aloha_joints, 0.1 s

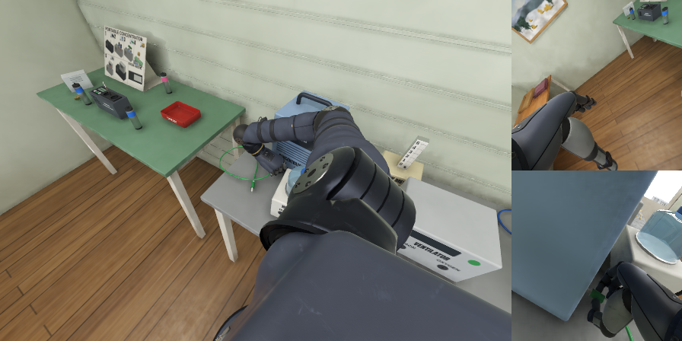R joints 30 68 -56 77 68 -104 -165, 310 -577 31, -5 -27 -96, -100 5 3, 3, tips 18 33 106, 18 58 108, 6 45 63, -10 43 56, -22 42 51. L joints 72 52 -36 134 70 -114 62, 430 219 413, 0 0 -100, -100 0 0, 96, tips 15 12 123, 21 -106 124, 4 -106 125, -13 -107 122, -28 -104 102. Torso joints 772. Base. Head -58 50. Camera 91 -65 679, 34 -55 -77, -85 -53 0
[1.253, 0.905, -0.631, 2.333, 1.222, -1.990, 1.083, 1.00, 0.015, 0.012, 0.123, 0.021, -0.106, 0.124, 0.004, -0.106, 0.125, -0.013, -0.107, 0.122, -0.028, -0.104, 0.102, 0.520, 1.183, -0.980, 1.339, 1.184, -1.815, -2.884, 0.03, 0.018, 0.033, 0.106, 0.018, 0.058, 0.108, 0.006, 0.045, 0.063, -0.010, 0.043, 0.056, -0.022, 0.042, 0.051, 0.772, 0.000, 0.000, 0.000, -1.011, 0.872]

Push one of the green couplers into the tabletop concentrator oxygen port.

[1.255, 0.900, -0.635, 2.331, 1.219, -1.992, 1.084, 1.00, 0.015, 0.012, 0.123, 0.021, -0.106, 0.124, 0.004, -0.106, 0.125, -0.013, -0.107, 0.122, -0.028, -0.104, 0.102, 0.521, 1.182, -0.980, 1.327, 1.181, -1.812, -2.896, 0.00, 0.020, 0.048, 0.098, 0.021, 0.043, 0.099, 0.006, 0.045, 0.062, -0.011, 0.043, 0.056, -0.021, 0.042, 0.051, 0.772, 0.000, 0.000, 0.000, -1.008, 0.871]
